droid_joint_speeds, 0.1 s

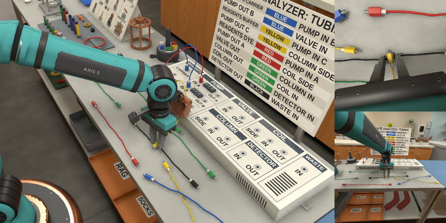R joints 28 0 115 -3 68 -33, 537 -267 20, -8 -1 -100, -10 100 0, 25. Camera 105 -848 769, 48 59 -65, 78 -63 0

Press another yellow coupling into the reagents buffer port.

[-0.02, -0.01, 0.01, 0.00, 0.00, 0.02, 1.00]
